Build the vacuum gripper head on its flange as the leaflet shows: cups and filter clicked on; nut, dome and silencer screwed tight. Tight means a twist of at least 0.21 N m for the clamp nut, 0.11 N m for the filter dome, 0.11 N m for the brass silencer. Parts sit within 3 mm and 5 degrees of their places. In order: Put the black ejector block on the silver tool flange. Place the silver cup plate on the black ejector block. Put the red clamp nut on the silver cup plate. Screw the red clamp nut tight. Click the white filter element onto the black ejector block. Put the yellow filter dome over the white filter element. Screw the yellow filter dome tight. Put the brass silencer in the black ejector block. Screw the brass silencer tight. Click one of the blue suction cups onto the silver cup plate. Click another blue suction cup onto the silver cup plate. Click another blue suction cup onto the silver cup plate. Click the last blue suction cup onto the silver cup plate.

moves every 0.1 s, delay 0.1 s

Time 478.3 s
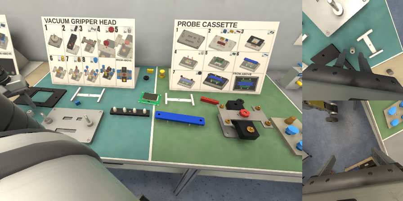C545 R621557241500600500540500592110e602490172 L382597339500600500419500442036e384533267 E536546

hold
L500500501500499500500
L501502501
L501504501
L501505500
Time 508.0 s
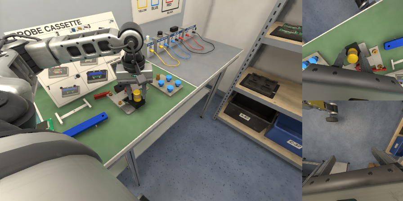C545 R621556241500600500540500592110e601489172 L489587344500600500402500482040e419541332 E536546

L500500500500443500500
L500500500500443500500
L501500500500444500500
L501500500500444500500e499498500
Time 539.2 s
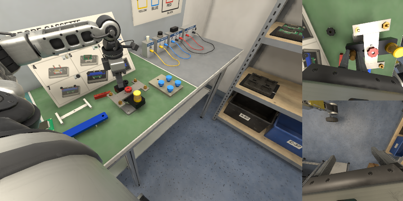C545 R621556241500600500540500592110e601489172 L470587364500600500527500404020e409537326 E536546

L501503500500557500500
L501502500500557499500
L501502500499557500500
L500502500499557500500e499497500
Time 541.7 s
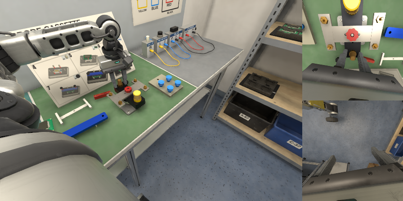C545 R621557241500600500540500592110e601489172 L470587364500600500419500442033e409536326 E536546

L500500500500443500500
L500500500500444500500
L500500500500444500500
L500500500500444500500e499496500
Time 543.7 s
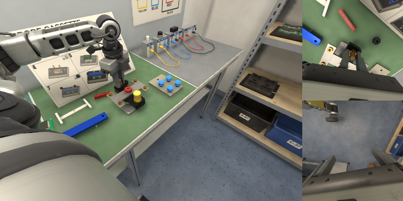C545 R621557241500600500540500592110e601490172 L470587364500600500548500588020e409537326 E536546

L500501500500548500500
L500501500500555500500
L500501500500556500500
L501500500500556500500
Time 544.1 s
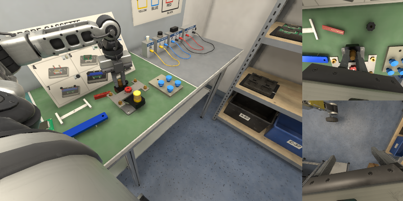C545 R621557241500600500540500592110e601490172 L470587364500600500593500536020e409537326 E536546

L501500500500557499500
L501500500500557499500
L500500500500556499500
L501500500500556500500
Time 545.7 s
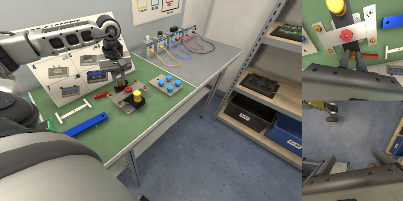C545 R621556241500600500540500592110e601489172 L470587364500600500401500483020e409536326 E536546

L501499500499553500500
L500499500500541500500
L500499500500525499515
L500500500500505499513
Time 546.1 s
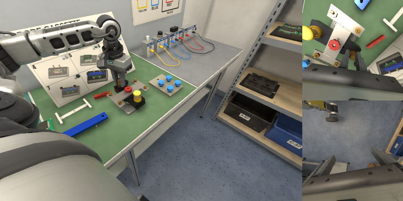C545 R621556241500600500540500592110e601489172 L470587364500600500413500549024e409536326 E536546

L500501500500486500500
L500501500500467501500
L500500500500452500500
L500500500500445500500
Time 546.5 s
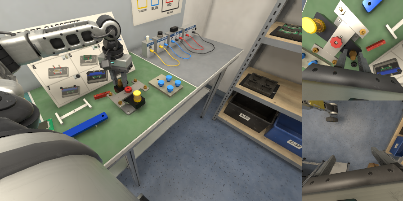C545 R621557241500600500540500592110e601489172 L470587364500600500402500521033e409536326 E536546

L500500500500444500500
L500500500500444500500
L500500500500443500500
L499500500500443500500
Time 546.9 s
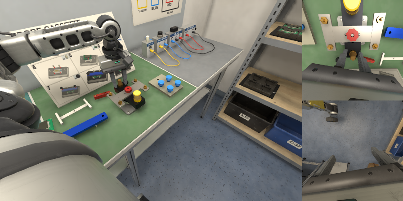C545 R621557241500600500540500592110e601489172 L470587364500600500419500442033e409537326 E536546

L500500500500444500500
L500500501500444500500e499497500
L500500500500444500500
L500500500500444500500
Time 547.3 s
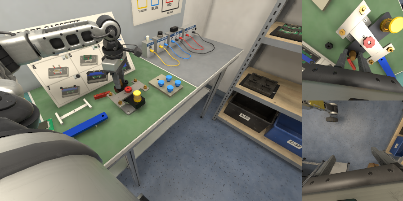C545 R621557241500600500540500592110e601489172 L470587364500600500489500401033e409536326 E536546

L500500500500444500500
L500500500500444500500
L500500500500443500500
L500500500500443500500
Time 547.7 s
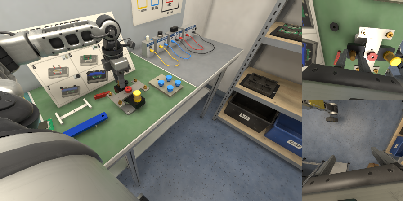C545 R621556241500600500540500592110e601489172 L470587364500600500566500425033e409536326 E536546

L500500500500444500500
L500500500500444500500
L500500500500444500500
L500500500500444500500
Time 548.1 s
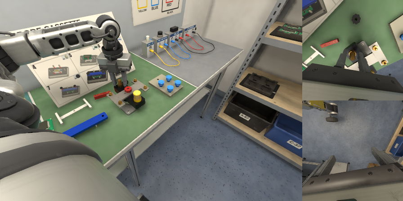C545 R621556241500600500540500592110e601489172 L470587364500600500600500499033e409536326 E536546

L500500500500444500500
L500500499500444500500
L500500499499446500500
L500500500499459500500
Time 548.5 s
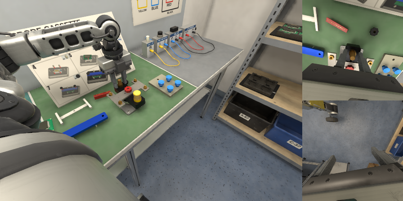C545 R621556241500600500540500592110e601489172 L470587364500600500569500573033e409537326 E536546

L500500500500474500500
L500500500500487500500
hold
hold
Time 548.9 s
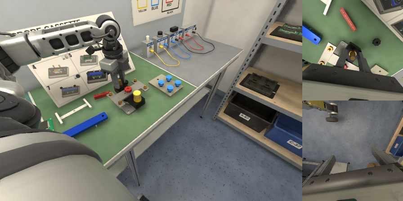C545 R621556241500600500540500592110e601489172 L470587364500600500540500592033e409537326 E536546

L500500500500500500467
hold
hold
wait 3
L500500500500509500500
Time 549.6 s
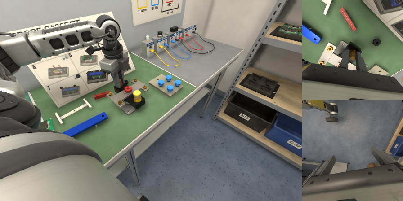C545 R621556241500600500540500592110e601489172 L470587364500600500540500592020e409537326 E536546

L500500500500519500500
L500501500500534500500
L500501500501548500500
L500501500501555500500e499496500
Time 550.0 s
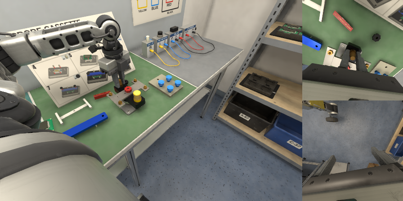C545 R621556241500600500540500592110e601489172 L470587364500600500564500577020e409537326 E536546

L500501500500556500500
L500501500500556500500
L500501500500556500500
L500501500500556500500
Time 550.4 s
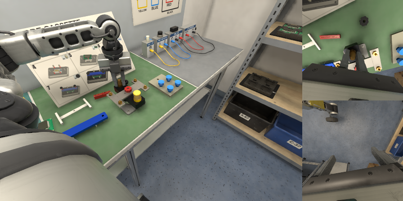C545 R621556241500600500540500592110e601489172 L470587364500600500600500506020e409536326 E536546

L500501500500557500500
L501501500500557500500
L501501500500556500500
L501501500500556500500
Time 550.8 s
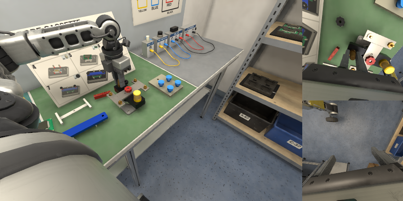C545 R621556241500600500540500592110e601489172 L470587364500600500571500430020e409536326 E536546

L501501500500557500500
L501501500500557500500
L501500500500556500500
L501500500500556500500
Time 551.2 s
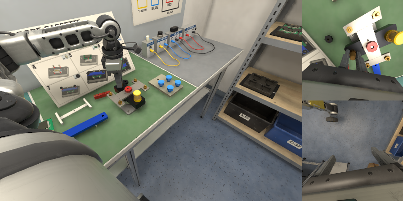C545 R621556241500600500540500592110e601489172 L470587364500600500496500400020e409536326 E536546

L501500500500556499500
L501500499499556499500
L500501499500557500500
L500501499500557500500
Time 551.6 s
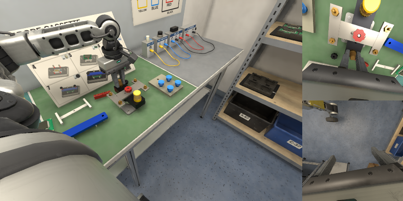C545 R621556241500600500540500592110e601489172 L470587364500600500424500436020e409536326 E536546

L500501499500556500500
L500500499499556500500
L500500499500554500500e501497501
L500500499500541500500
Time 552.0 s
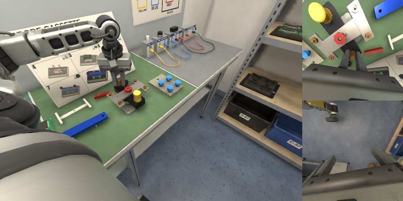C545 R621556241500600500540500592110e601489172 L470587364500600500401500514020e409536326 E536546

L500500499500525500514
L500501499500505500513
L500501500500487500500
L500501501500466500500
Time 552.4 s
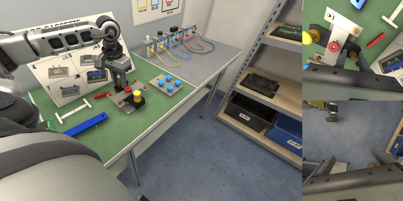C545 R621557241500600500540500592110e601489172 L470588363500600500414500551033e408536326 E536546

L500500501500451500500
L500500500500445500500
L500500500500444500500
L500500500500444500500
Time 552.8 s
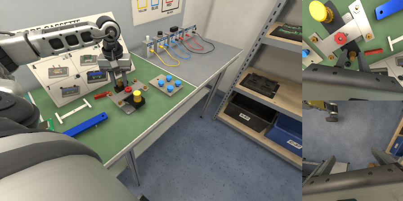C545 R621557241500600500540500592110e601489172 L470588364500600500401500490033e409536326 E536546

L501500500500444500500
L500500500500444500500
L500500501500444500500
L499500500500443500500
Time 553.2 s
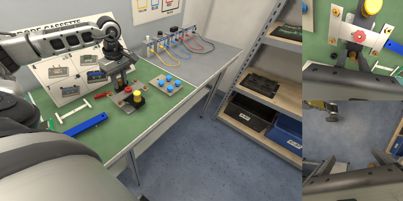C545 R621557241500600500540500592110e601489172 L470588364500600500440500420033e409537326 E536546

L500500500500443500500
L500500500500444500500
L500500500500444500500
L500500500500444500500e499496500
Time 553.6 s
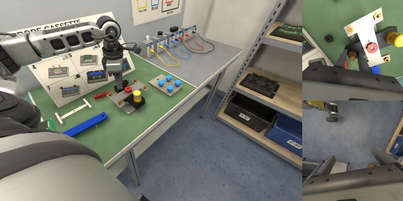C545 R621557241500600500540500592110e601489172 L470588364500600500520500402033e409537326 E536546

L500500500500444500500
L500500500500444500500
L500501500500444500500
L500500500500444500500
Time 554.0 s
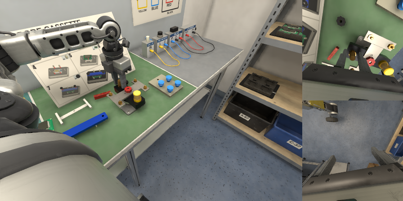C545 R621557241500600500540500592110e601489172 L470588364500600500586500449033e409536326 E536546

L500500500500443500500
L500500500500443500500
L500500500500444500500
L500499500500444500500
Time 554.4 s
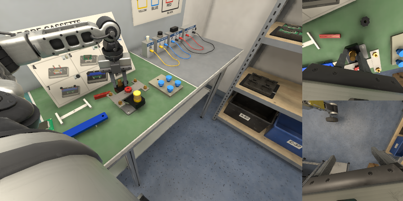C545 R621557241500600500540500592110e601490172 L470588364500600500596500530033e409536326 E536546

L500499500500446500500
L500500500500459501500
L500500500500474501500
L500500500500487500500
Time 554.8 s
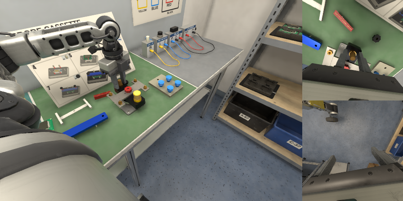C545 R621557241500600500540500592110e601490172 L470588364500600500550500586033e409537326 E536546

hold
hold
L500500500500501500467
hold
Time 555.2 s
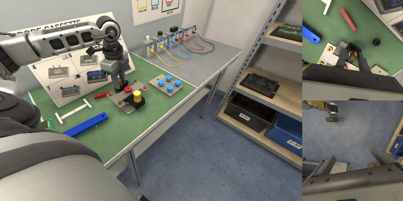C545 R621557241500600500540500592110e601490172 L470588364500600500540500592033e409537326 E536546

hold
hold
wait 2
L500500500500508500500
L500500500500518500500
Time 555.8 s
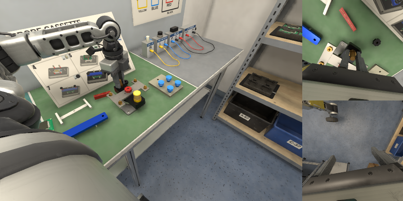C545 R621557241500600500540500592110e601490172 L470588364500600500541500591020e409537326 E536546

L500500500500532500500
L500500500500544500500
L500500500500550500500
L500500500500551500500
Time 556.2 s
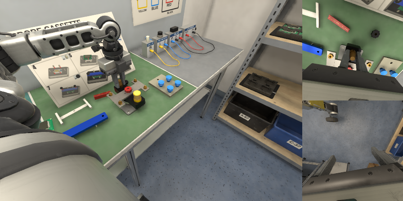C545 R621557241500600500540500592110e601489172 L470588364500600500576500565020e409537326 E536546

L500500500500551500500
L500500500500551500500
L500500500500551500500
L500500500500551500500
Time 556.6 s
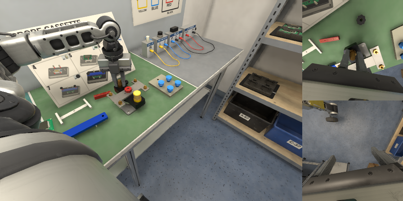C545 R621557241500600500540500592110e601489172 L470588364500600500600500495020e409537326 E536546

L500500500500551500500
L501500500500551500500
L501500500500551500500
L501500500500551500500
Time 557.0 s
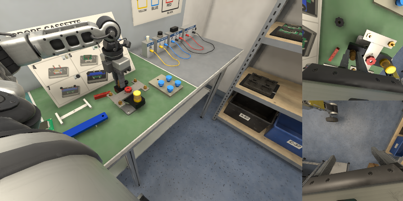C545 R621557241500600500540500592110e601489172 L470588364500600500569500428020e409537326 E536546

L501500500500551500500e499497500
L501500500500551499500
L501500500500551499500
L501500500500551500500
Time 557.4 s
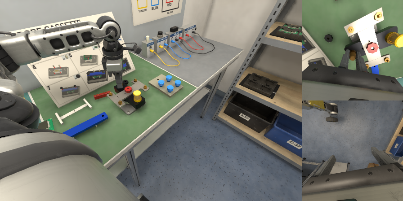C545 R621557241500600500540500592110e601489172 L470588364500600500501500400020e409536326 E536546

L500500500500551500500
L500500500500549500500
L500500500500538500500
L500500500500526500500
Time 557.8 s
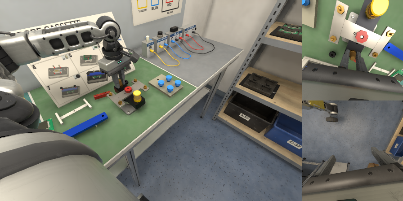C545 R621557241500600500540500592110e601489172 L470588364500600500433500426020e409536326 E536546

L501500500500518500500
L501500500500515500500
L501500500500514500500
L500500501500513500500
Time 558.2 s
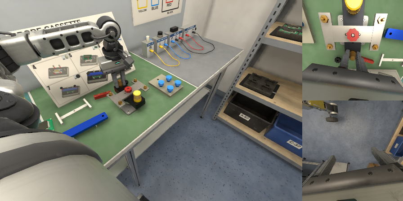C545 R621557241500600500540500592110e601489172 L470588364500600500413500450020e409536326 E536546

L500500501500513500500
L500500501500514500500
L500500501500514500500
L500500501500513500500
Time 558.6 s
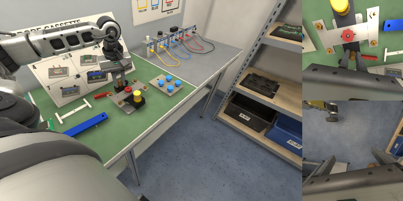C545 R621557241500600500540500592110e601489172 L470588364500600500405500469020e409536326 E536546

L500500501500513500500
L500500500500514500500
L500500500500514499500
L500500500500513500500
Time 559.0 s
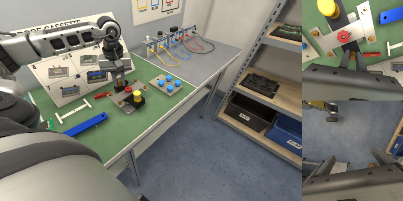C545 R621557241500600500540500592110e601489172 L470588364500600500401500488020e409537326 E536546

L500500501500508500500
hold
hold
L500500501501500500517
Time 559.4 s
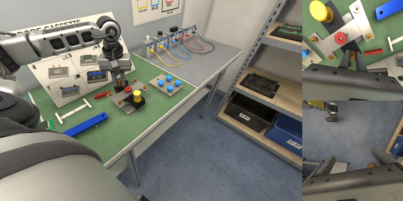C545 R621557241500600500540500592110e601489172 L470588364500600499400500500020e409537326 E536546

hold
L500500500
hold
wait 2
L500496500
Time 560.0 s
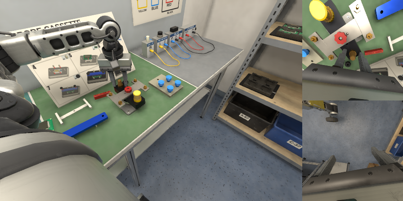C545 R621557241500600500540500592110e601489172 L470588364500600500400500500037e409536326 E536546

L500490500
L502479502
L507470506500501500500
L518469516e523505518
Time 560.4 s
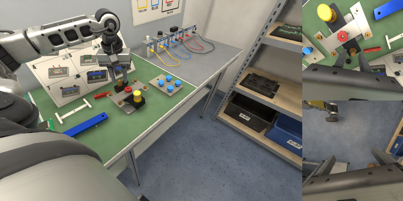C545 R621557241500600500540500592110e601489172 L471582365500600500400500500037e409536326 E536546

L530475525499502500509e539508527
L541486532500503500500e550508530
L548497534500503500500e554504527
L554510530500503500500e556503522
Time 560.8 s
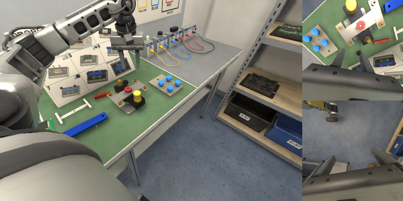C545 R621557241500600500540500592110e601489172 L485573375500600499400500503046e424539336 E536546

L557520521501503500500e554505516
L554531507501503500500
L546536495501502500500
L531534491501502500500
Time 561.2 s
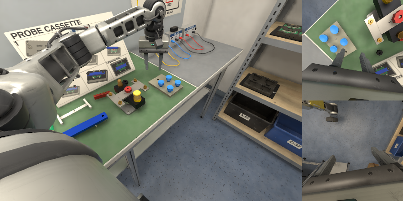C545 R621557241500600500540500592110e601489172 L508582382500600499400500507046e447541343 E536546

L517528492
L507518496
L503510499
hold
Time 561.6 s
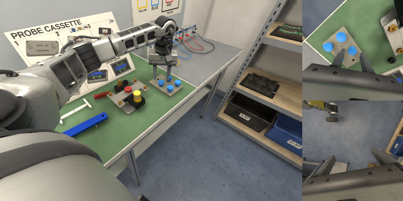C545 R621556241500600500540500592110e601489172 L515592379500600500400500509046e453546343 E536546

hold
hold
L501503499
L501506499
L501508499
